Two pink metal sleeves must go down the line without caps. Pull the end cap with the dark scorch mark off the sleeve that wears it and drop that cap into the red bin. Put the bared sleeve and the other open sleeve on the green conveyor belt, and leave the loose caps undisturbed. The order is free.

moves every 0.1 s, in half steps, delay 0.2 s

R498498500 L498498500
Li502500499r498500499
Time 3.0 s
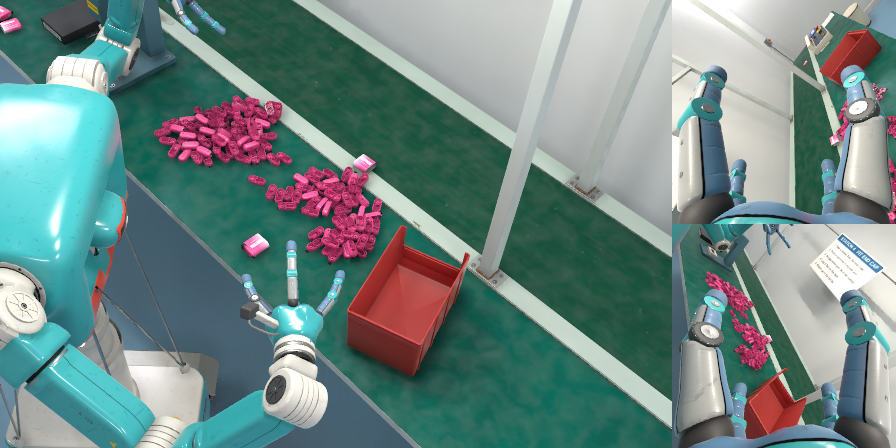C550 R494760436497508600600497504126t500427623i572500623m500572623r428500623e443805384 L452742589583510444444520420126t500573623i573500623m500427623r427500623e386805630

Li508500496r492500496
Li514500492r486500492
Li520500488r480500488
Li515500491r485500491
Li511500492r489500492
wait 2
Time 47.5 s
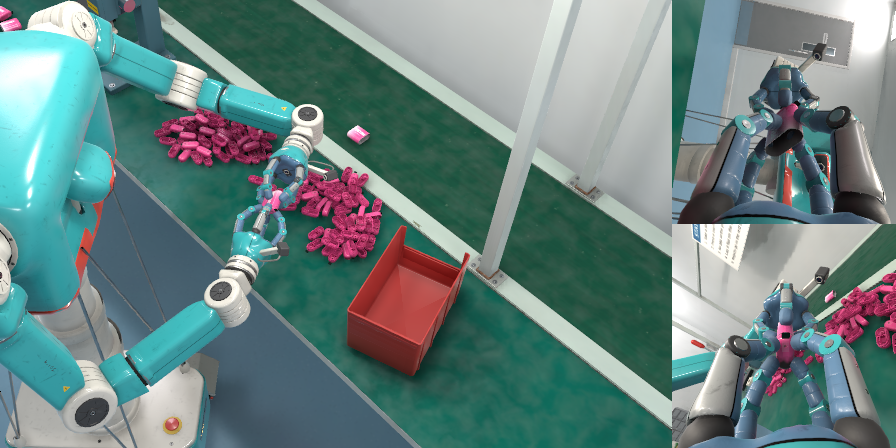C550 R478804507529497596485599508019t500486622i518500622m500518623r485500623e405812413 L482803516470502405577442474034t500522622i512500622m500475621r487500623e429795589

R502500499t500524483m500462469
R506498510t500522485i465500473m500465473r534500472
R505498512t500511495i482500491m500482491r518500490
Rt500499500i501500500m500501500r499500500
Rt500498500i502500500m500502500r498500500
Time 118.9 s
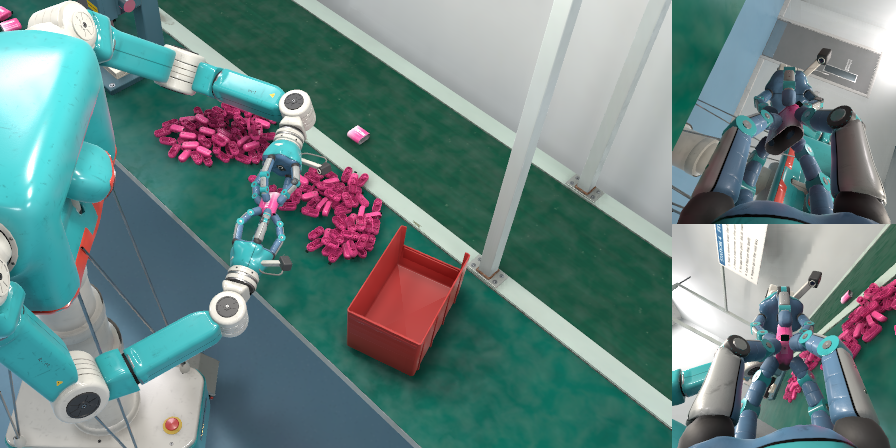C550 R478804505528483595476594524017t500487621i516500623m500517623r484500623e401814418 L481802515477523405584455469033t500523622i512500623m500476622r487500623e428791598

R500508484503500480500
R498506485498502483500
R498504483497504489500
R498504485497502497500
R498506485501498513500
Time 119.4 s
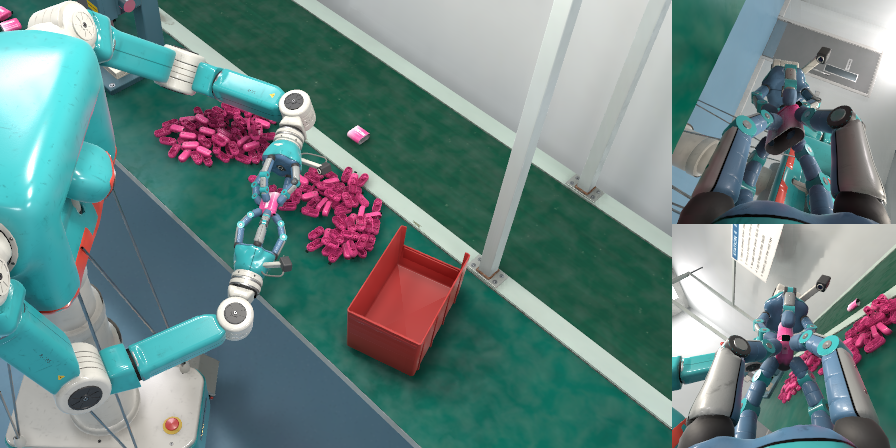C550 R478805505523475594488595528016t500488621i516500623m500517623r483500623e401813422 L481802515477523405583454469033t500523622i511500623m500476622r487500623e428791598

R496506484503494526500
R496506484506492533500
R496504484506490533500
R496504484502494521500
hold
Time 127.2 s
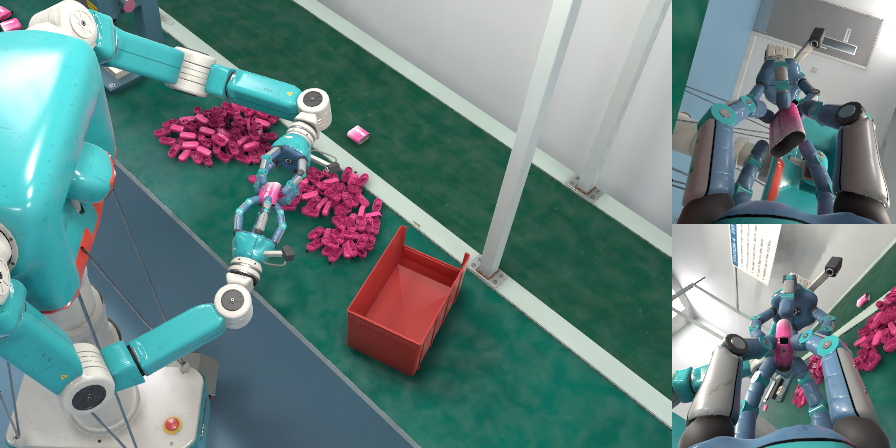C550 R478799508524476594477593529021t500484622i517500623m500518622r482500622e403813422 L482797517464514408579453461050t500532623i531500623m500468623r468500623e434789593

L496496501502482530500
L495494503502482530500
L495496503504482530500
L497494503505482528500
L495496503505482528500
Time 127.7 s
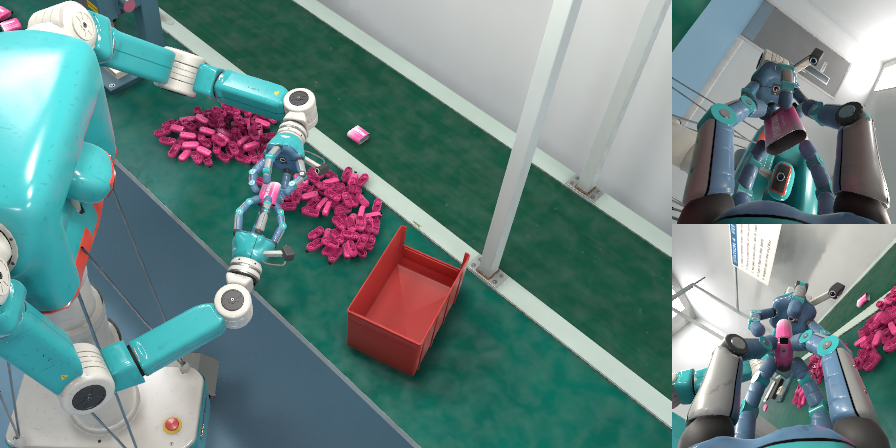C550 R478799508524476594477593529021t500484622i517500623m500518622r482500622e403813422 L482796517477509403595480476050t500532623i531500623m500468623r468500623e427792598

L495496503502480530500t500496500i496500500m500505500r505500500
L496496501499478527500t500495500i495500500
L495496503498476524500
L493496502492474521500t500493498i489500497m500511497r511500497
L494496500488472513500t500499500i499500500m500502500r502500500
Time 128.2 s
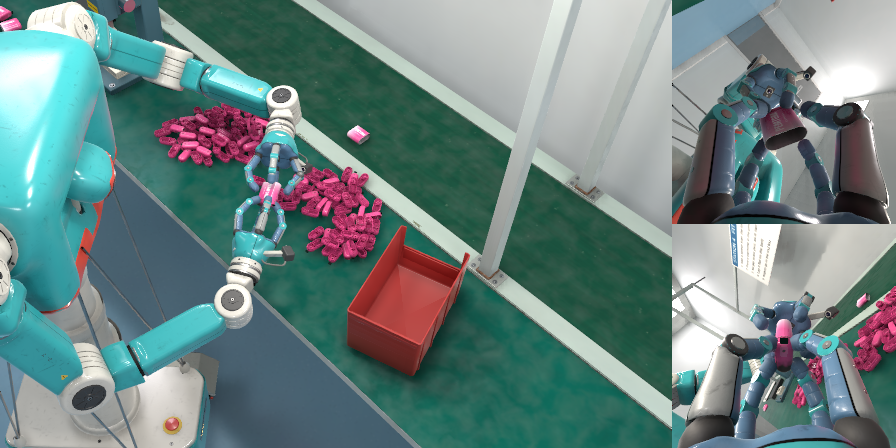C550 R478799508524476594477593529021t500484622i517500623m500518622r482500622e403813422 L481796517493507401600507494045t500529623i529500623m500471623r471500624e420793603

L494498500485470508500m500499500r499500500
L494498500484468506500r496500501
L494498500484470504500
L496498501485474502500
L496500501489478501500
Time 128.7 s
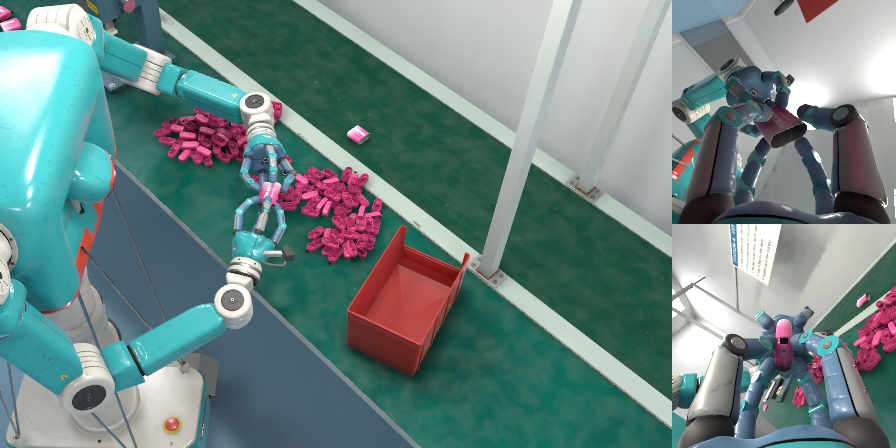C550 R478799508524476594477593529021t500484622i517500623m500518622r482500622e403813422 L481796518520497402596521519038t500526623i526500623m500474623r474500623e406799605

L496498501491484502500
L498496501496492501500
hold
hold
hold
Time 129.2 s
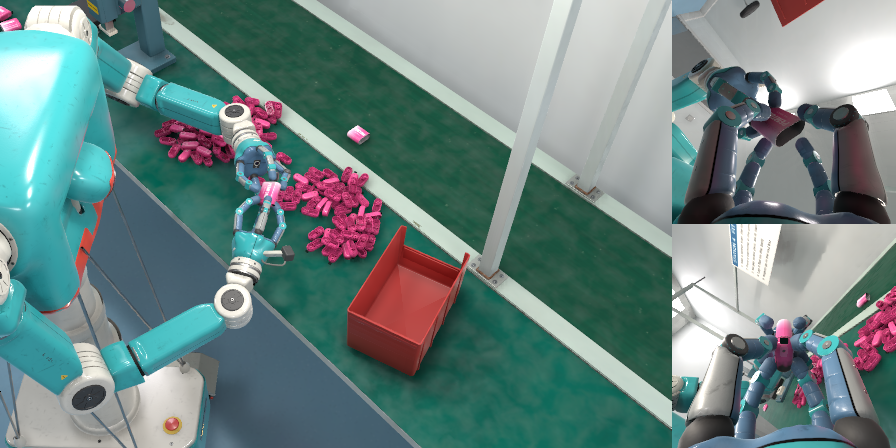C550 R478799508524476594477593529021t500484622i517500623m500518622r482500622e403813422 L480796518537489408591526533040t500527623i526500623m500473623r473500623e396804602

Ri467501475m500466475r532501476 L495500497494492498500t500498499i496500499m500504499r504500499
L493500496490486497500t500490496i485500494m500515494r515500494
L491500495490484497500t500497499i495500498m500505498r505500498
L493500496490486497500t500489496i485500493m500515493r515500493
L496498499494492498500t500490496i485500493m500514494r515500493
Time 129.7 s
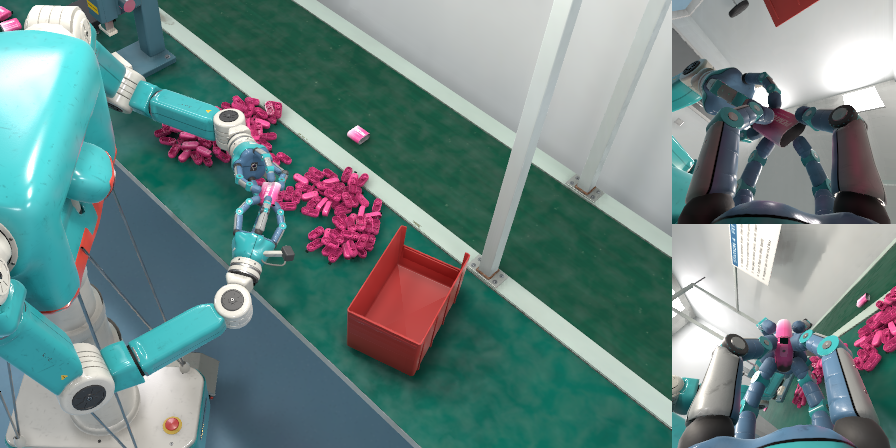C550 R478799508524476594477593529021t500484622i517500623m500518622r482500622e403813422 L480797518543484411589526538028t500521621i520500621m500480621r480500621e393806599

Lt500492497i488500495m500510496r512500495
L498498499t500495498i490500496m500508497r508500497
Lt500493497i487500494m500511495r511500495
R500496500 Lt500484491i475500485m500523486r523500486
R500496500500502500500 Lt500477485i467500475m500531477r532500476
L498496499i466500474m500532476
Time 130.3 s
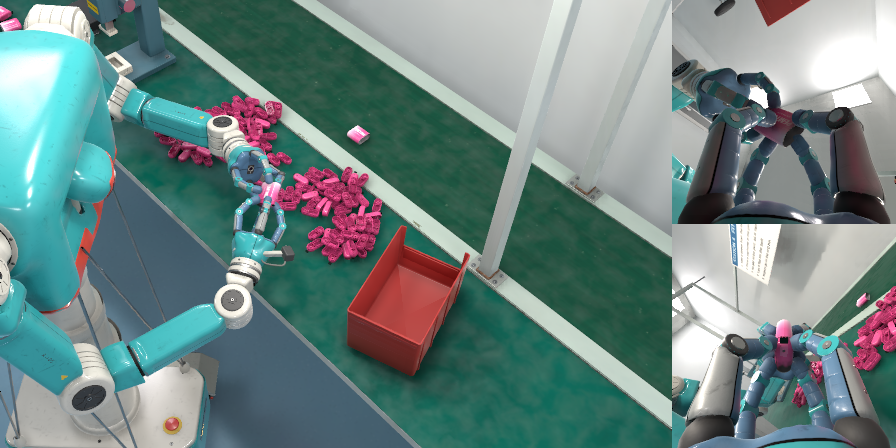C550 R478799508524476594477593529021t500484622i517500623m500518622r482500622e403813421 L479797518548481414587527542024t500520621i519500621m500482620r482500620e388809595

Rt500524484i465501473m500465473r534501474 Li466500475r532500476
Rt500526481i463501469m500462469r537501470
Ri463501469r537501470
Ri463501469r537501470
Ri463501469r537501470
R499498496
R499500489
R498500485
R496502482
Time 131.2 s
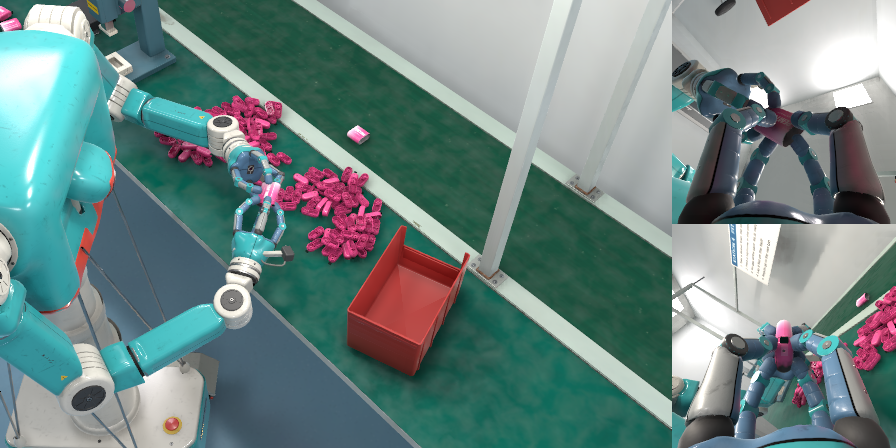C550 R478799508524477594477593529021t500484622i517500623m500518622r482500622e403813421 L479797518547481414587527542023t500518620i519500621m500482620r482500620e388809595

R496502482
R496502482
R495500488 Lt500493496i463500471m500527479r520500484
R497500489 Lt500496498r518500487
Rt500526482i463501468m500462468r537501470
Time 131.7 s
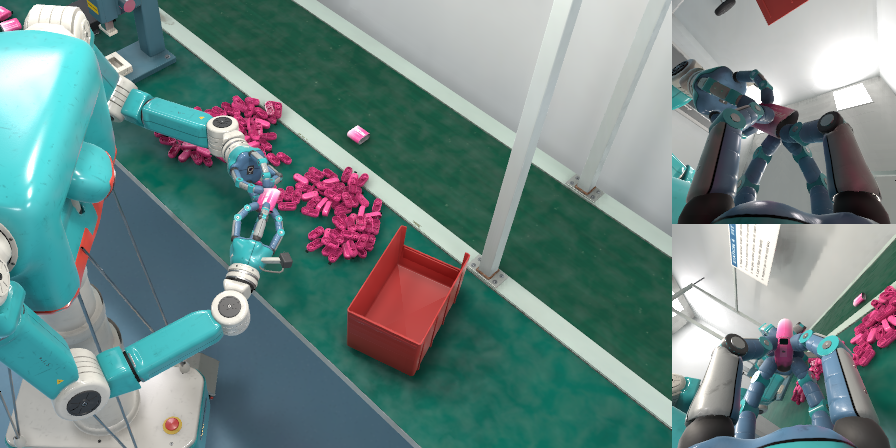C550 R477800505525477594477593529021t500484622i517500623m500518623r482500622e401814419 L479797517547481414587526542004t500504612i522500623m500487619r493500614e388809595

R498498491i463501468r537501470
R498498493i463501468r536501470 Lt500495497
Ri463501468r536501470 Lr517500486
Ri463501469r536501470
Ri463501469r536501470 Lm500528478
Ri463501469r536501470
Ri463501469r536501470
Ri463501469r536501470
Ri463501469r536501470
Ri463501469r536501470
Ri463502469r536502470
Ri463502469r536502470
Ri463502469r536502470
Ri463502469r536502470
Ri463502469r536502470
Ri463502469r536502470
Rt500525483i463502469r537502470
Ri463502469r537502470
Ri463502469r537502470
Ri463502469r537502470
Ri463502469r537502470
Ri463502469r537502470
Ri463502468m500462467r537502469
Ri463502468r537502469
Ri463502468r537502469
Ri463502468r537502469
Ri463502468r537502469
Ri463502468r537502469
Ri463502468r537502469
Ri463502468r537502469
Ri463502468r537502469
Ri463502468r537502469
Ri463502468r537502469
Ri463502468r537502469
Ri463502468r537502469
Ri463502468r537502469 Lt500495497i463500471m500527478r517500486
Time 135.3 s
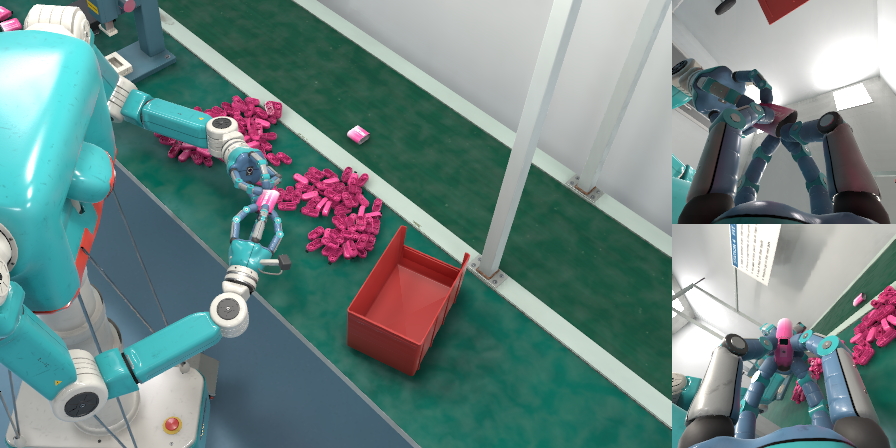C550 R477800504525476594477593529021t500484622i517500623m500518623r482500622e401814419 L479797517547481414587527542005t500505613i522500623m500486620r495500615e388809595

Ri463502468r537502469 Lt500501501i471500481m500519487r509500494
Ri463502468r537502469 Lt500512507i489500494m500502498r493500504
Ri463502468r537502469 Lt500519510i502500500m500490504r482500508
Ri463502468r537502469 Lt500517508i504500500m500489503r482500507
Ri463502469r537502470 Lm500489504
Ri463502469r537502470 Li504500501m500495501
Ri463502469r537502470
Ri463502469r537502470 Lt500503500i503500500m500498499r496500500
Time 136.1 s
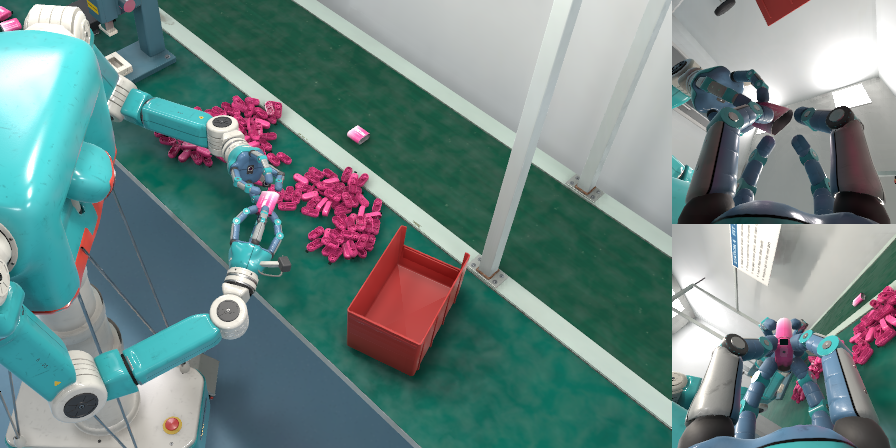C550 R477800503525476594477593529021t500484622i516500623m500518623r482500622e400814418 L479797518548481414587527542031t500522623i523500622m500478622r480500622e388809595

Ri463502469r537502470 Li502500500m500498500
Rt500525484i463503469r537503470
Ri463503469r537503470
Ri463503468r537503469 L499498498
Ri463503468m500462466r537503469 L499500487504506501500
Ri463503468r537503469 L498502479506510502500
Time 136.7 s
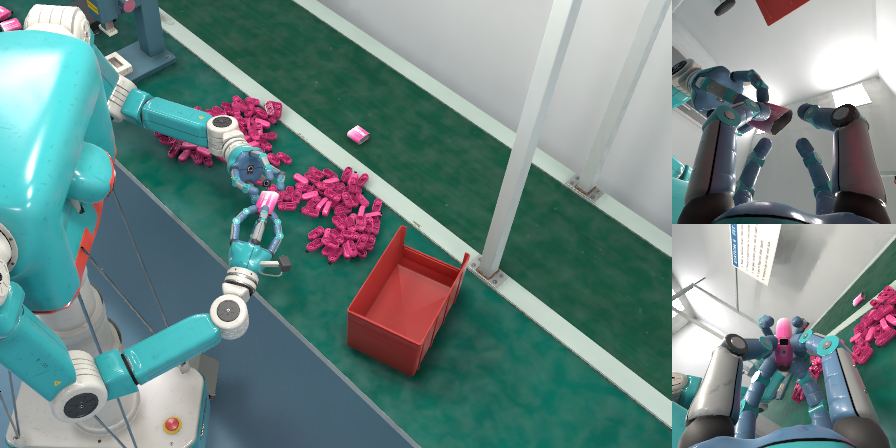C550 R477800503524476594477593529021t500484622i516500623m500518623r482500622e400814418 L479797518548481414587527542040t500527623i527500623m500473623r473500623e388809595

Ri463503468r537503469 L498502477506512500500
Ri463503468r537503469 L495500480506510500500
Ri463503468r537503469 L497500489504506501500
Ri463503468r537503469 L499498496502502501500
Ri463503469r537503469
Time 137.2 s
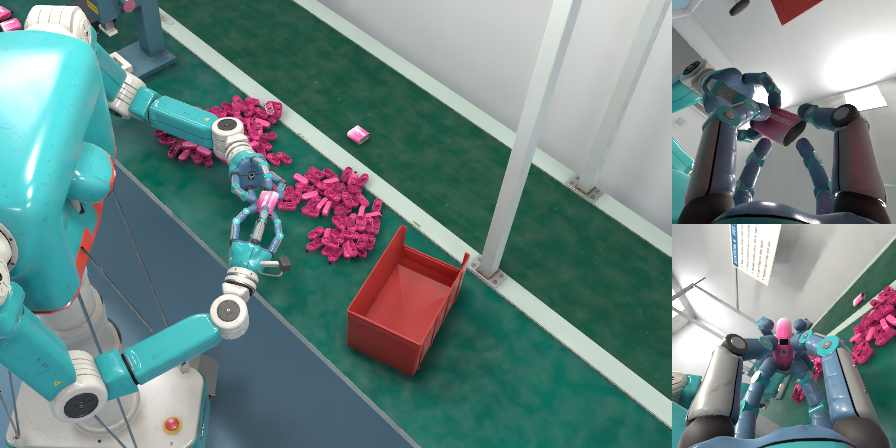C550 R477800503524476594477593529021t500484622i516500623m500518623r482500622e400814419 L478798513541485410590525536041t500527623i527500623m500473623r473500623e393807597

Ri463503469r537503469 Lt500497500i497500500m500503500r503500500
Ri463503469r537503469 Lt500492497i488500496m500512496r511500496
Ri463503469r537503469 Lt500498500i498500500m500503500r503500500
Ri463503469r537503469 Lt500492497i487500495m500513495r512500495
Ri463503469r537503469 Lt500493498i489500496m500511496r511500496
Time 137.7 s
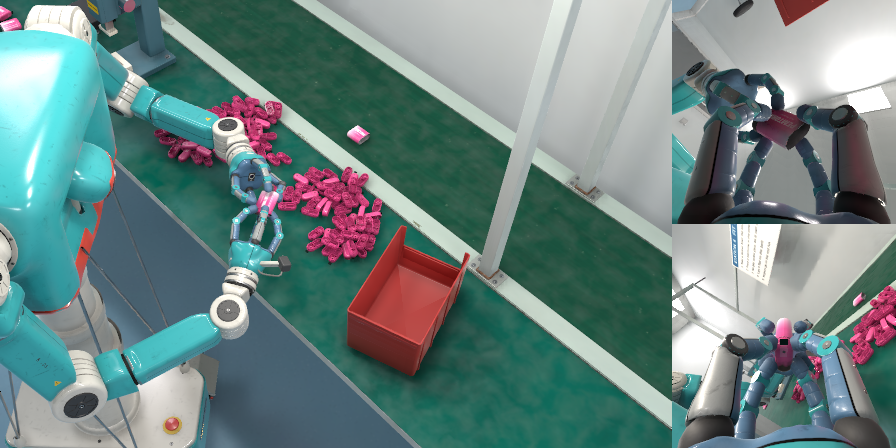C550 R477800503524476594477593529021t500484622i516500623m500518623r482500622e400814419 L478798512540486409590525536035t500524622i524500623m500476623r476500622e394807597

Ri463503469r537503469 Lt500502502i504500502m500496502r497500502
Ri463503469r537503469 Lt500505502i507500503m500493502r494500503
Ri463503469r537503469 Lt500505502i508500503m500493502r493500503
Ri463503469m500461466r537503469 Li504500501m500496501r496500501
Rt500524484i463503469r537503469 L498496499t500495500i495500500m500504500r505500500
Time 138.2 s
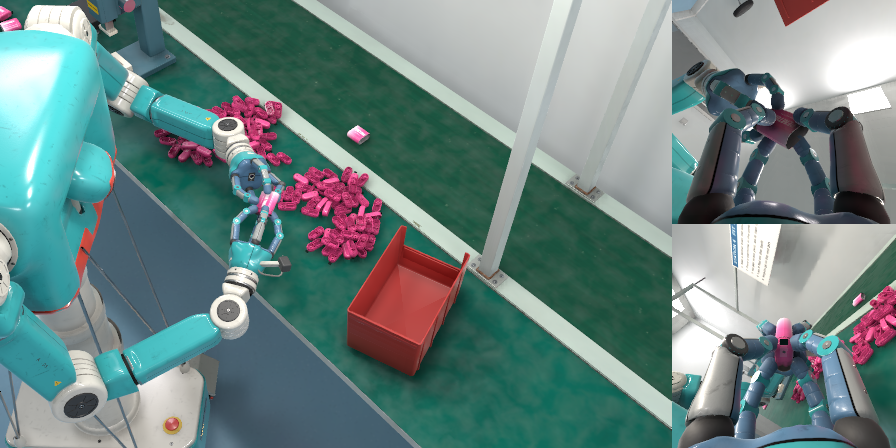C550 R477800503524476594477593529021t500484622i516500623m500518623r482500622e400814418 L478798512540486409590525536031t500523623i521500623m500478623r478500623e394807597

Ri463503469r537503469
Ri463503469r537503469 Lt500494500i494500500m500506500
Ri463503469r537503469 L498498499i495500500m500505500r505500500
Ri463503469r537503469 Lt500492497i489500495m500510496r511500495
Ri463503469m500462466r537503469 Lt500482489i474500484m500525485r526500484
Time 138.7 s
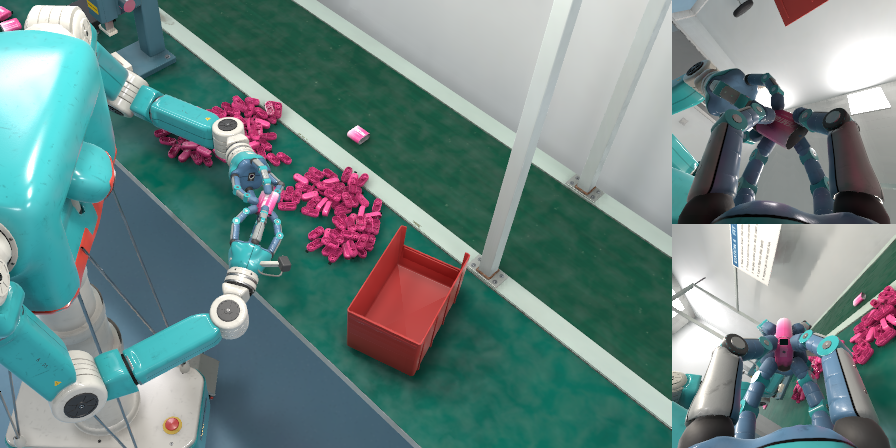C550 R477800503524476594477593529021t500484622i516500623m500518623r482500622e400814419 L478798512540486409590525536028t500520624i520500624m500479624r479500624e394807597

Ri463503469r537503469 Lt500474482i465500472m500535473r536500472
Ri463503469r537503469 Lt500472481i463500470m500536471r538500470
Ri463503468r537503469 Lm500537470r537500470
Ri463503468r537503469 Lt500474482i463500470
Ri463503468m500461465r537503469
Ri463503469r537503469 Lt500477484i466500474m500534474r535500474
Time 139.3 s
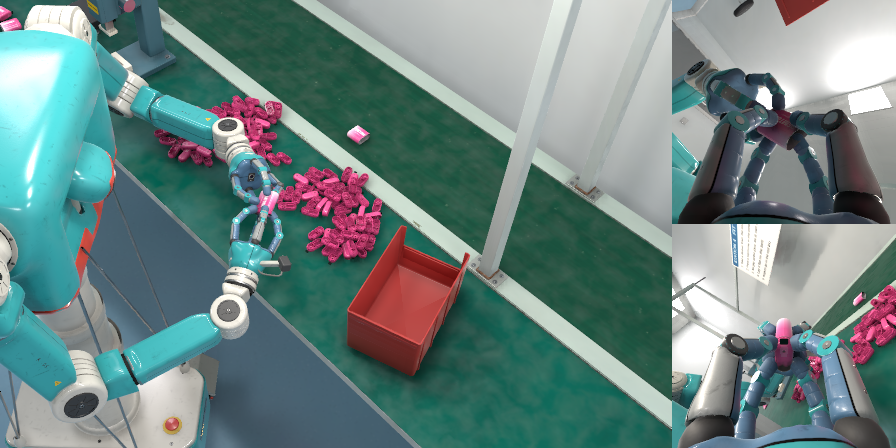C550 R477800503524476594477593529021t500484622i516500623m500518623r482500622e400814419 L478798512540486409590525535022t500517622i517500622m500481622r482500622e394807597

Ri463503469m500462466r537503469 Lt500482489i472500481m500528481r529500481
Ri463503469r537503469
Ri463503469r537503469
R497498495t500524485i463503469r537503469 Lt500481489
R496500491i463503469r537503469
R495500486i463503469m500461465r537503469 Lt500480488i470500480m500530480r530500480
R494502484i463503469r537503469 Lt500477486i467500476m500533476r533500476
R494502484i463503469r537503469 Lt500475483i464500472m500536472r536500472
R495502482i463503468m500463467r536503469 Lt500474482i463500470m500537470r537500470
R495504482t500524484i463503468r536503469 Lm500537469
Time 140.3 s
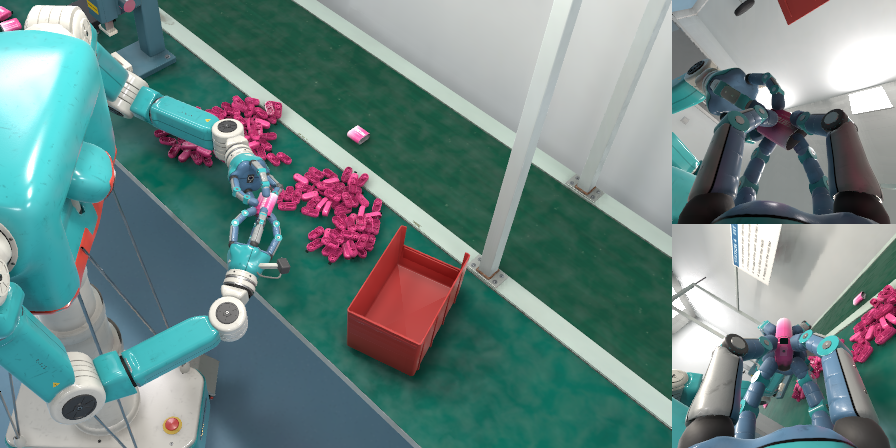C550 R476801502524476594477593529019t500484622i516500623m500516622r483500622e400814418 L478799511539486409590525535022t500517622i517500623m500481623r482500623e394807597

R495504480i463503468r536503469
Ri463503468r536503469
Rt500527480m500464470r536500470
hold
hold
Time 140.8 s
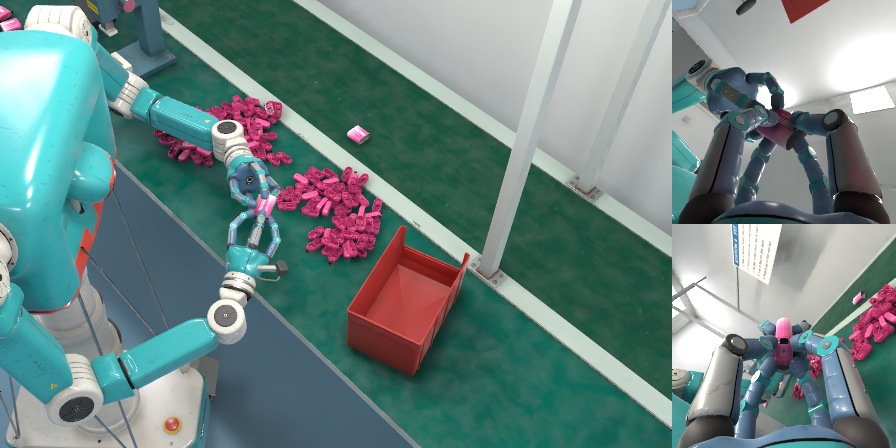C550 R475801501524476594477593529019t500484622i516500623m500517622r483500622e399814417 L477799510538486409591525534022t500517622i517500623m500482622r482500622e394807597

R495504482
R494506478
R494506476 L508494517
R494506476
hold
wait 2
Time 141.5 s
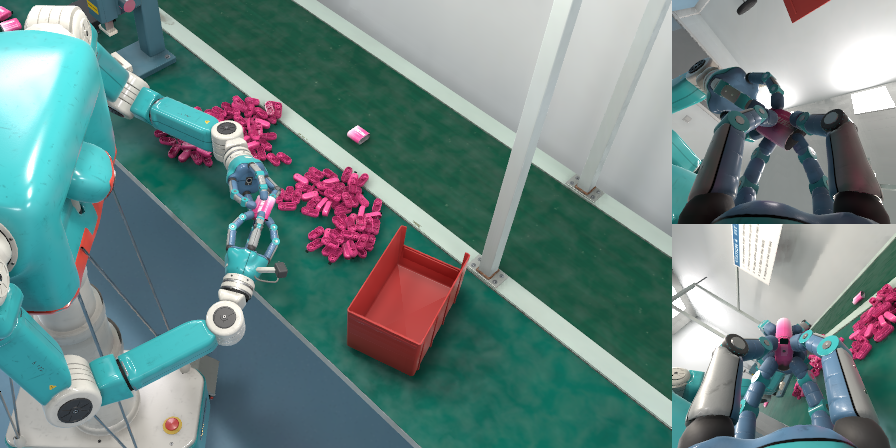C550 R475801500524476594477593530019t500484622i516500623m500517622r483500622e398814416 L477799509538486408591525534022t500517622i517500623m500482622r482500622e394807596

R496508476
R495508474
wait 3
R495508474
R493508471
R493510471
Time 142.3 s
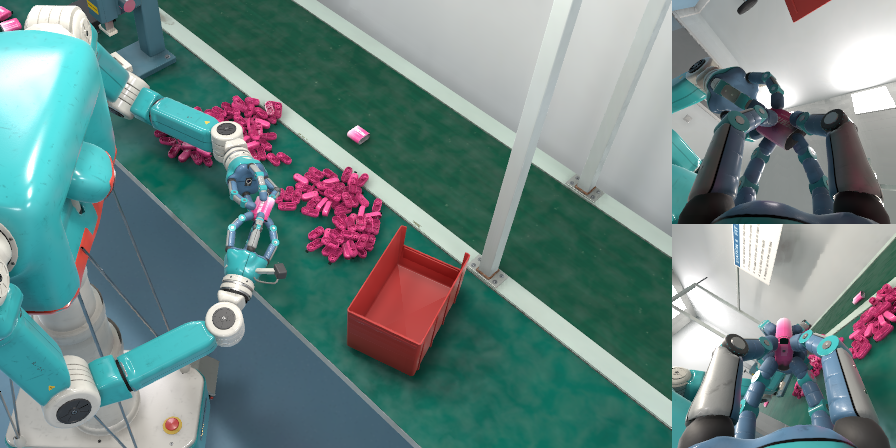C550 R475801500524476594477593530019t500484622i516500623m500517622r483500622e398814416 L477799509537486408591525533022t500517622i517500623m500482622r482500622e395807596

R493510471
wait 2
R494510469
hold
R492512467
R492512467
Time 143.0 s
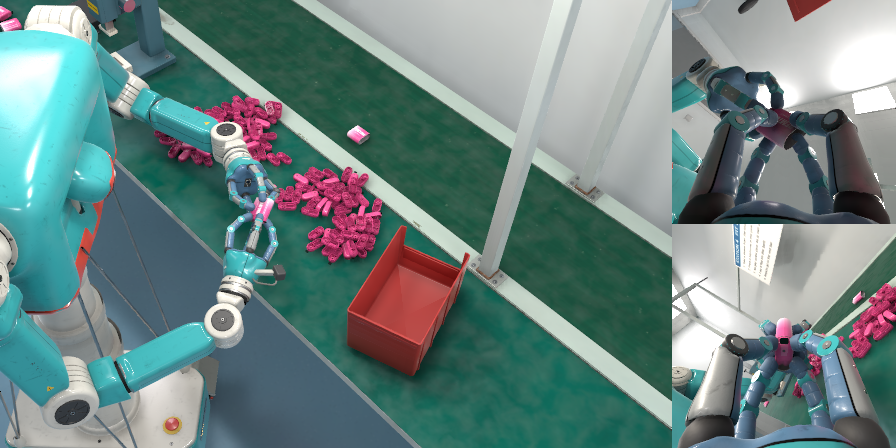C550 R474801499524476594477593530019t500484622i516500623m500517622r483500622e397815416 L476799509537486408591525533022t500517622i517500623m500482622r482500623e395807596

Rt500524483i464500469m500463468
hold
Lt500489492i462500468m500536471r521500483
hold
hold
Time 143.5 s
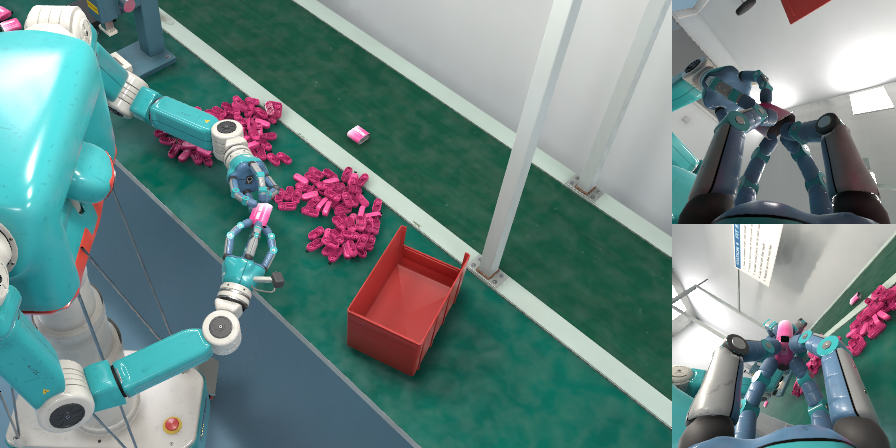C550 R474802496525475594477592530016t500487620i516500622m500517623r483500623e396815415 L477799511539486409590525534009t500505615i518500623m500482622r495500615e394807597

Lt500488491r521500482
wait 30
Lt500489492i463500470m500535472r520500483
Lt500498498i474500482m500524484r509500493
Lt500513505i495500496m500504497r489500504
Lt500521507i509500500m500491501r477500507
Lt500519507i511500501m500490501
Ri465500471m500464471 Lt500512503i512500502
Rt500517489i471500479m500471479r529500478 Li506500501m500495501
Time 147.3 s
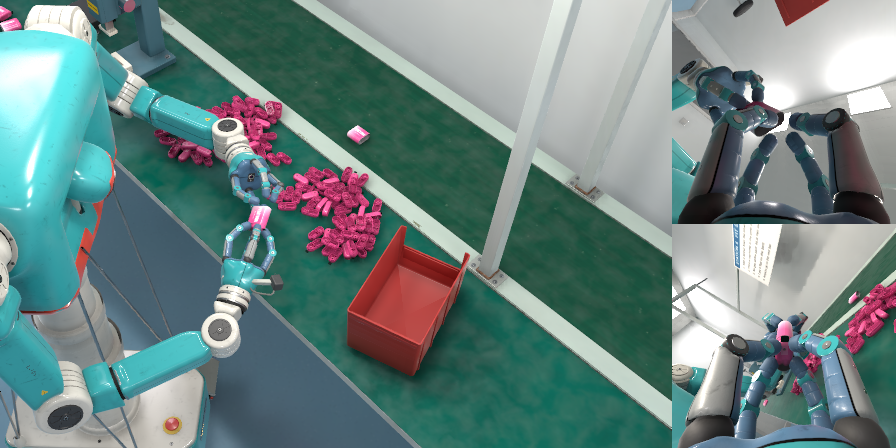C550 R473803495525476594477593530016t500487620i515500622m500517623r483500623e395815414 L478798512540486409590525536027t500520621i520500622m500480622r483500620e394807597

Rt500516491i473500482m500473482r527500481 Li502500500
L497498497
L493500488498498501500
L489504478497496503500
L486506474498494501500
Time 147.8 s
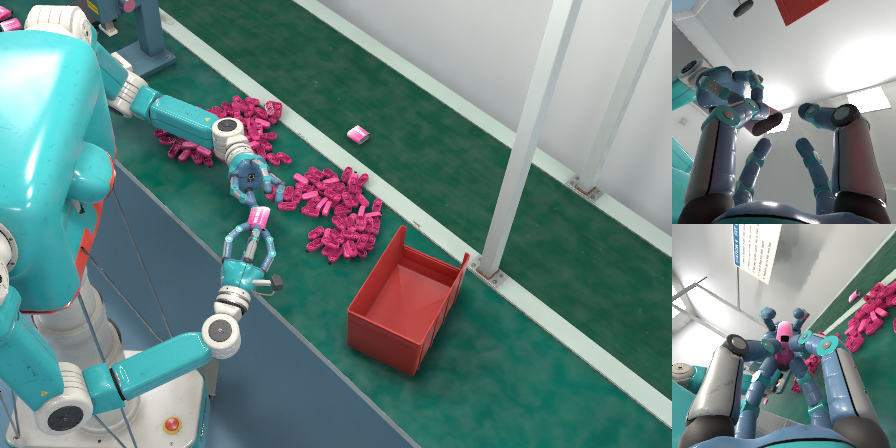C550 R473803495524476594477593529017t500487620i516500622m500517623r483500623e395815413 L478799512540486410590526536042t500528623i528500623m500472623r473500623e394807597

L488506474496494501500
L488506476495494503500
L489504480
L494500490500498500500
L499498498500498500500
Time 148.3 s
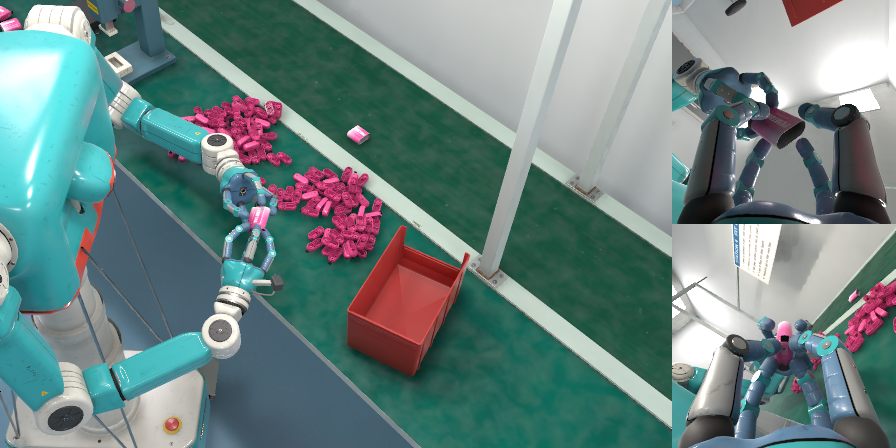C550 R473803495524476594477593529017t500487620i516500622m500517623r483500623e395815413 L475801505545484412587529539042t500528623i528500623m500472623r473500623e390810592

hold
Lt500499500i498500500m500502500r501500500
Lt500491497i486500495m500514495r513500496
Lt500498500i498500500m500502500r501500500
Lt500489496i484500494m500516494r515500494
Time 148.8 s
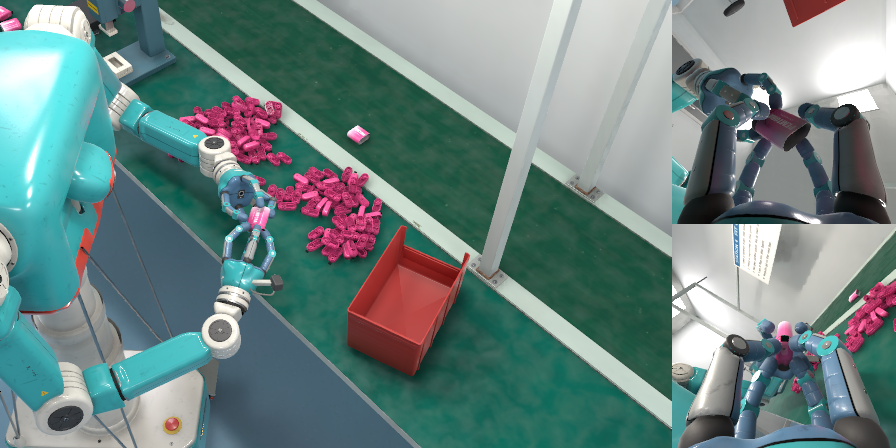C550 R473803495524476594477593529017t500487620i516500622m500517623r483500623e395815413 L475801504546484413587529540041t500527623i527500623m500473623r473500623e389810591

Lt500502502i504500502m500496502r496500502
hold
Lt500505502i506500502m500493502r494500503
Lm500496501
Rt500517490i472499481r527499481 Lt500501500i501500500m500499500r499500500
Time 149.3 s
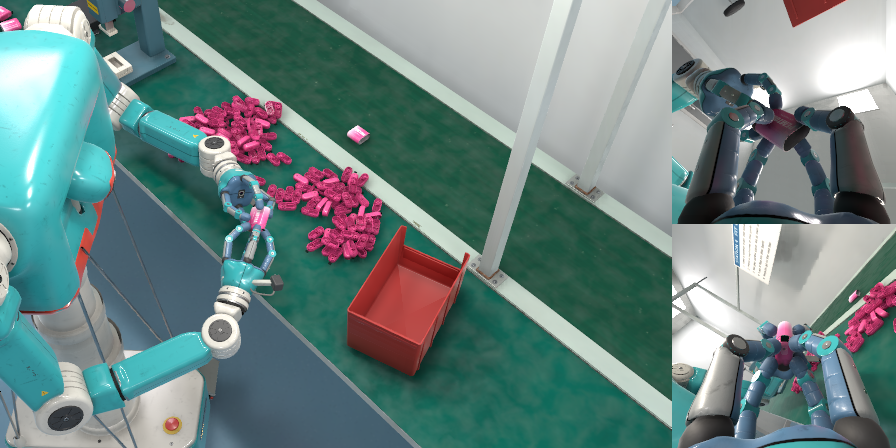C550 R473803495524476594477593529017t500487620i516500622m500517623r483500623e395815413 L475801504546484413587529540033t500524623i523500623m500477623r477500623e389810591

Lt500498500i499500500m500501500r502500500
L496498499t500490496i487500495m500513495r514500494
L494500498t500495500i495500500m500505500r505500500
Lt500496501i497500501m500503501r504500501
Lt500495498i494500498m500506498r508500497
Lt500483490i477500486m500523486r525500485
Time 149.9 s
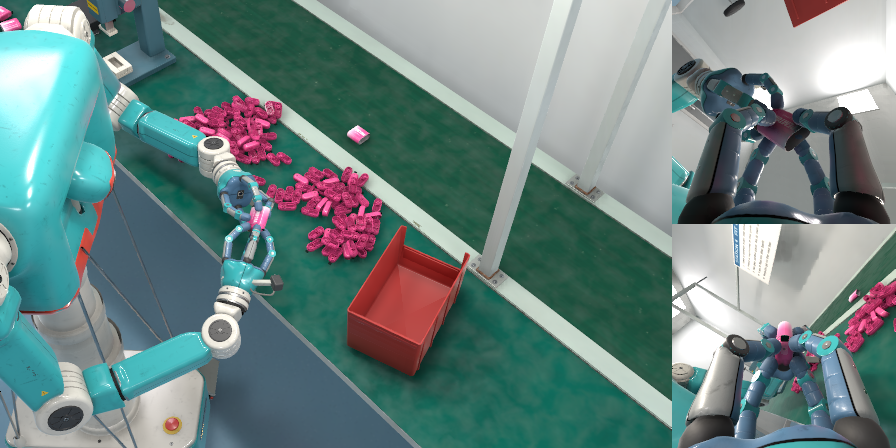C550 R473803495524476594477593529017t500487620i516500622m500517623r483500623e395815413 L474802504546484413587529540027t500521622i520500621m500481621r481500622e389811591

Lt500474482i465500473m500535473r536500471
Lt500474482i465500473m500535473r536500471
Rt500511494i481499489m500482490r519499489
Rt500503499i495500498m500495498r505500498 Lt500476484
Rt500499500i501500500m500501500r499500500 Lm500535472
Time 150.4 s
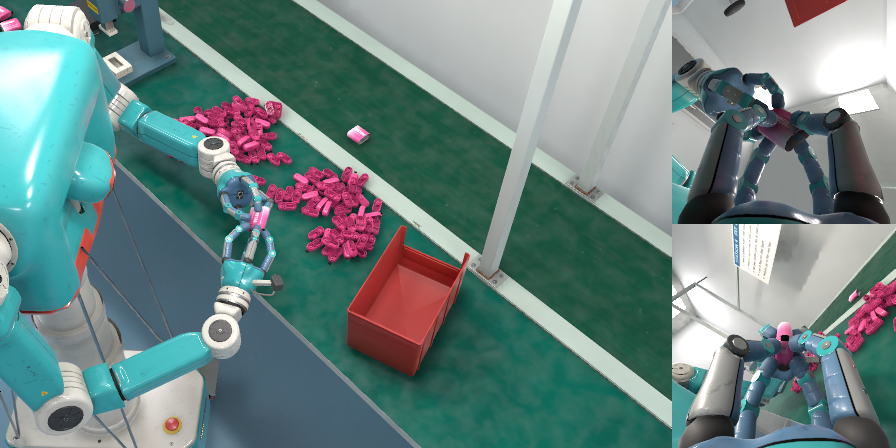C550 R473803495524476594477593529016t500487620i516500622m500517623r483500623e395815413 L474802504546484413587529540022t500518621i518500621m500482622r482500622e389811591

Rt500497500i503500500m500502500r498500500
Rt500496500i503500500m500503500r497500500
Rt500494501i506500500m500505500r495500500
Rt500492502i507500500m500506500r494500500
Ri505500500m500506500
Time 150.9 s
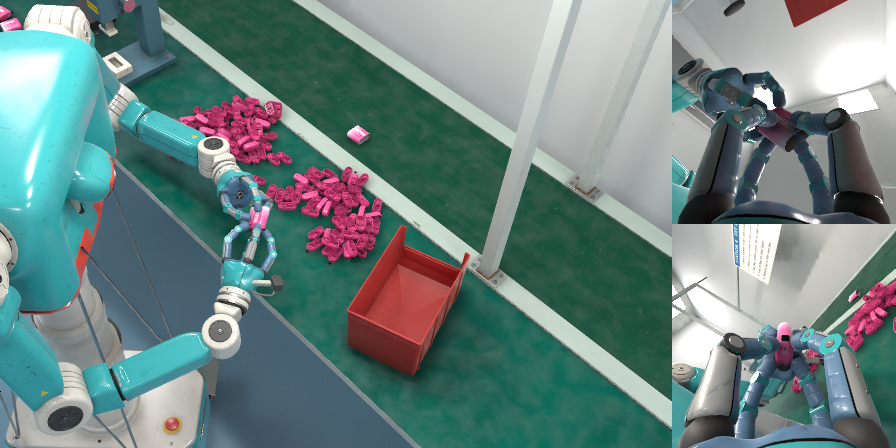C550 R473803495524476594477593529023t500484621i519500623m500520623r480500623e395815413 L474802504546484413587529540022t500518621i518500621m500482622r482500622e389811591

Rm500502500r498500500
Rt500498501
R498498499498498499500
R499498502494492500500
R499496504489490501500
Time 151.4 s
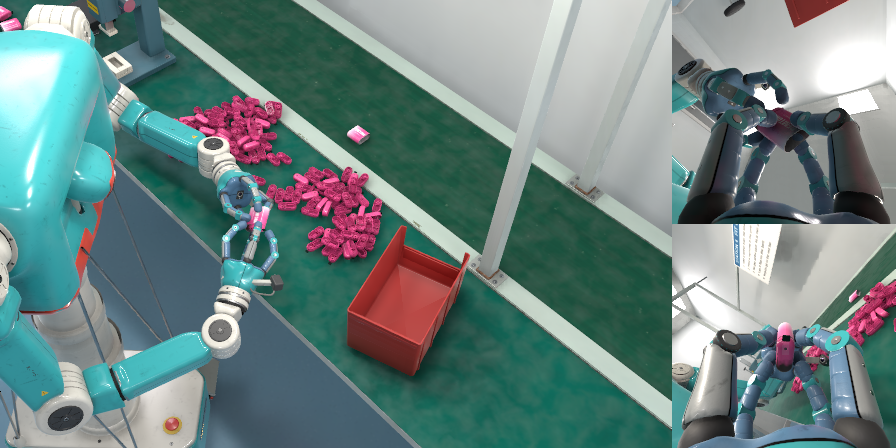C550 R473803495524476594477593529036t500476623i525500623m500525623r475500623e395815413 L474802504546484413587529540022t500518621i518500621m500482622r482500622e389811591

hold
R498496499498498499500
hold
R500498500
Rt500502500i499500500m500498500r502500500
Rt500510500i491500500m500490500r510500500
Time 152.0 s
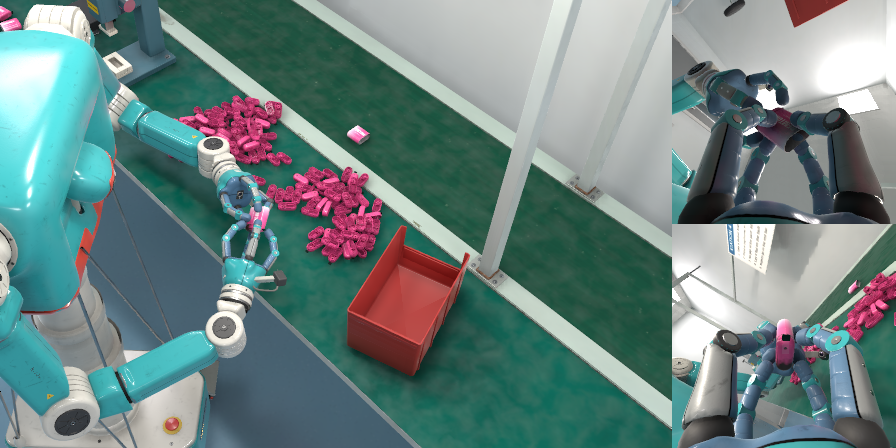C550 R473803495519481596475594523036t500476623i525500623m500525623r475500623e399814410 L474802504546484413587529540022t500518621i518500621m500482622r482500622e389811591

Rt500511500i489500500m500488500r512500500 Lt500477485i465499472m500535471r535499471
Rt500502499i497500499m500497499r503500499
Rt500508494i487500493m500487492r514500492
Rt500517489i477500485m500476484r525500483
Rt500521487i471500481m500471480r531500479
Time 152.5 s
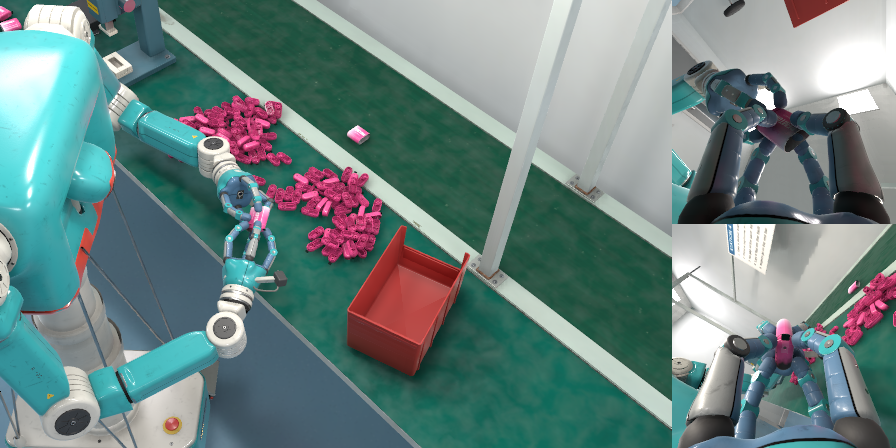C550 R473803495519481596475594523024t500482624i520500624m500519624r480500625e399814411 L474802504546484413587529540022t500518621i518500621m500482622r482500622e389811591

Rm500473482
Rt500520487i470500480m500470479r530500479 L500496500
Rt500523485i468500476m500467475r533500475
Rt500524483i466500473m500465472r535500472
hold
Li465499472r535499471
R497498497 Li465499472r535499471
R493500494 Li465499472r535499471
R492502490 Li465499472r535499471
R492502490 Lt500478486i465499472r535499471
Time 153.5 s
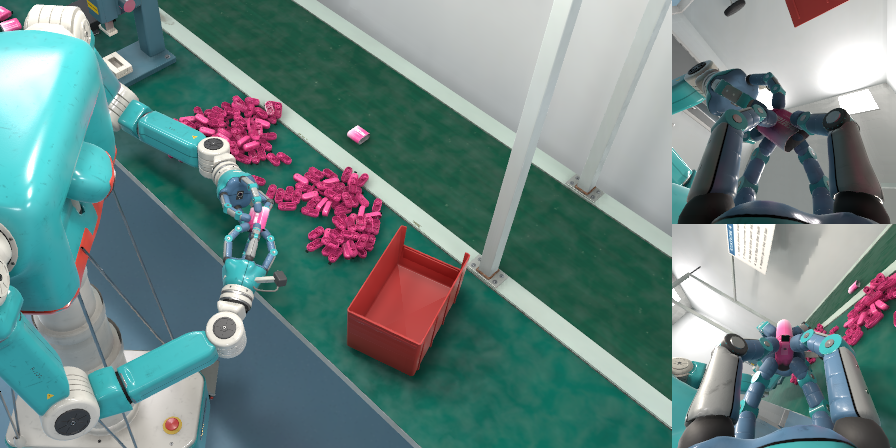C550 R473803495519481596475594523019t500485621i517500621m500517621r483500621e399814411 L474802504546484413587529540022t500518621i518500621m500482622r482500622e389811591

R491504487 Li465499472r535499471
R490504485 Li465498472r535499471
R490506483 Li465498472r535498471
R490506483 Li465498472r535498471
Lt500476484i466500473m500534473r535500472
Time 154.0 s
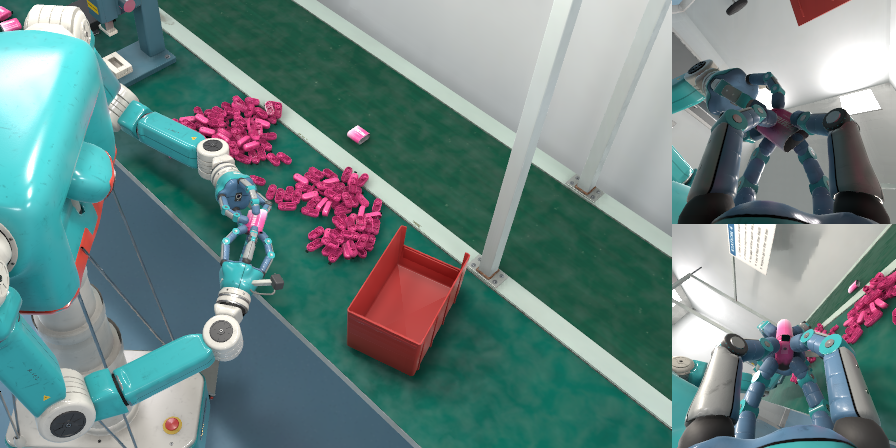C550 R472804494520481596475594524018t500486620i517500621m500517622r483500622e397814410 L473802503545484412587529539022t500518621i518500621m500482622r483500622e389811590

R492506485
hold
hold
R492506485
R492508483
R490508483
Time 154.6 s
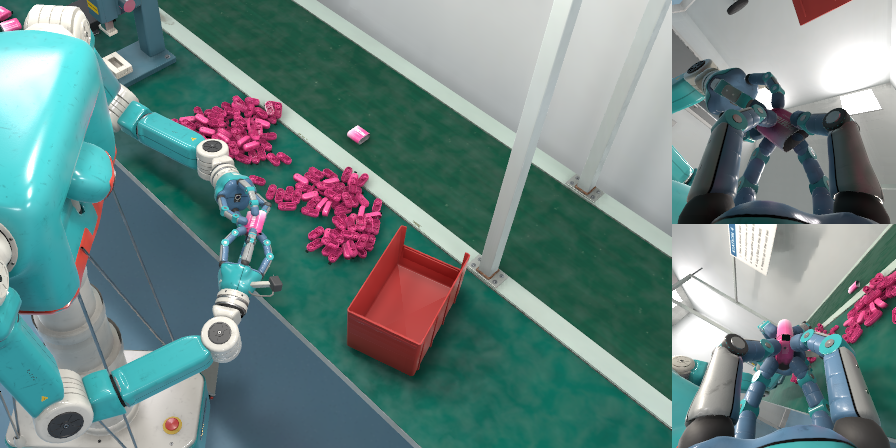C550 R471804493520480596475594525017t500487619i517500621m500517622r483500622e396814410 L473802502544484412587529539022t500518621i518500621m500482622r483500622e389811590

R491508481
R490508483 L512492516
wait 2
R490508483
R491510481
R489510480
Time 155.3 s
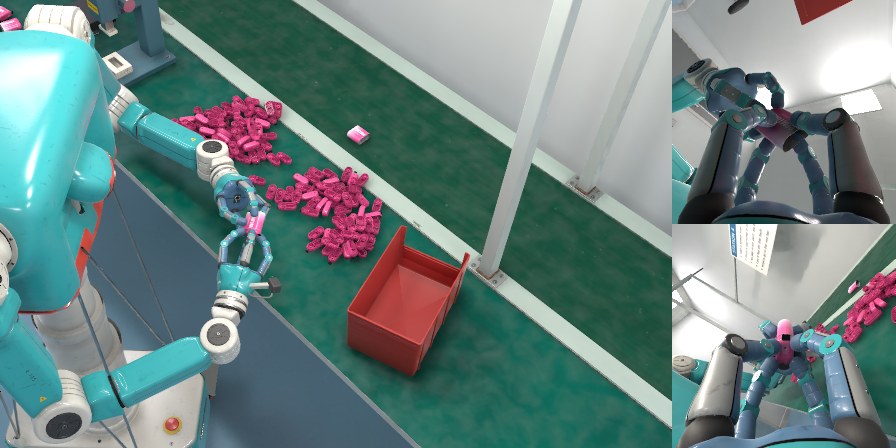C550 R471804493520480596475594525017t500487619i517500622m500517622r483500622e396814409 L472802502544484412588530538022t500517621i518500621m500482622r483500622e389811590

R489510480
hold
R491510481
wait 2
R491510481
R489510478
hold
R489512478
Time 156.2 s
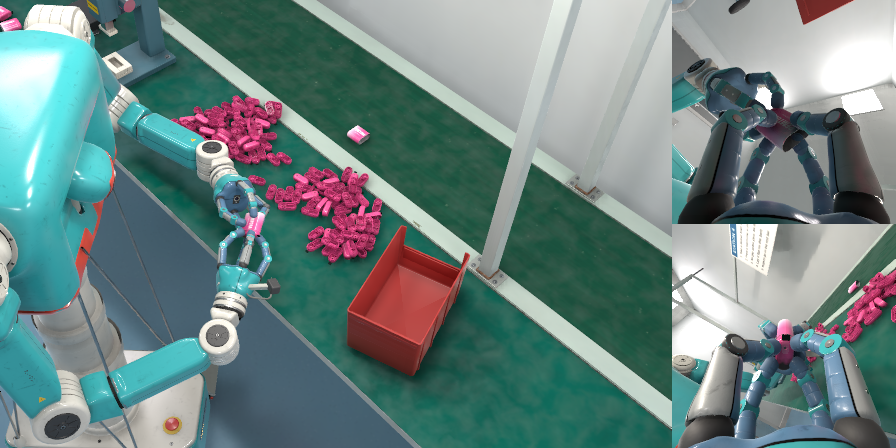C550 R471804492520480596476594525017t500487619i517500622m500517622r483500622e395815409 L472802501544484411588529538022t500517621i518500621m500482622r483500622e389811590

R488512476
hold
hold
Rt500521485i465500472m500465470r535500470
hold
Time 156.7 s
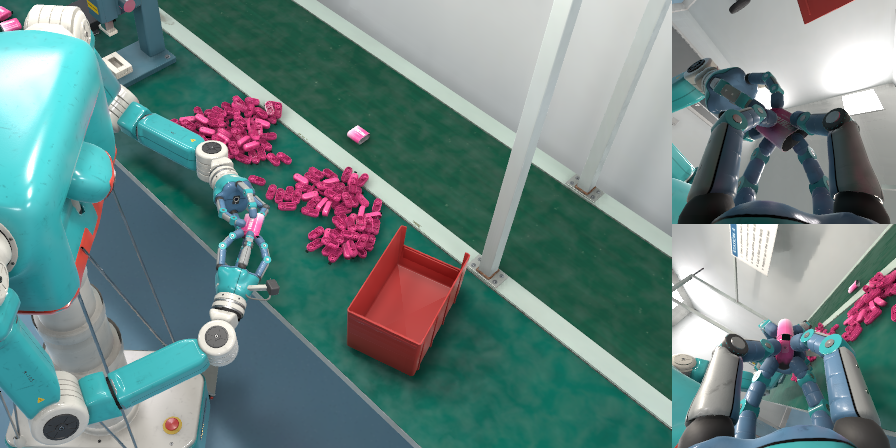C550 R470804492520480596476594525017t500487619i517500622m500517623r483500623e395815409 L472803501543484411588530537022t500517621i518500621m500482622r483500622e389811590

hold
R495508480
R501506482
R505502483
R505502483
R503502480
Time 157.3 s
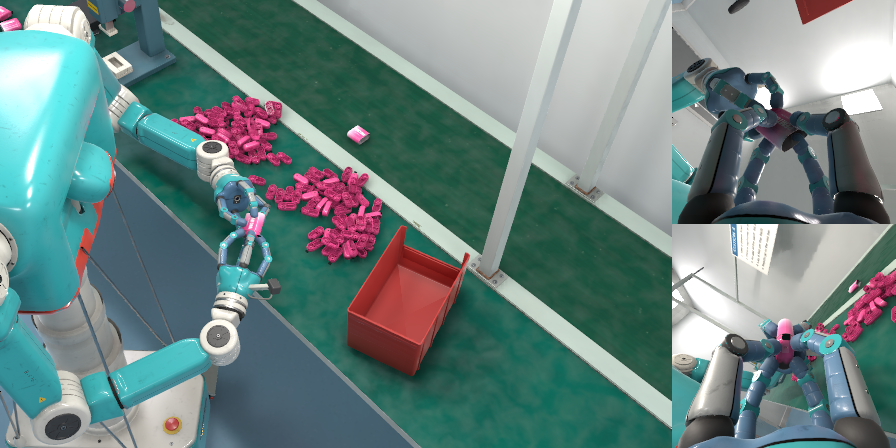C550 R471804492520480596475594525017t500487619i518500622m500517623r483500623e395814409 L473802501544484412588530538022t500517621i518500621m500482622r483500622e389811590

hold
hold
R499504481496498501500
hold
R499504481496502501500
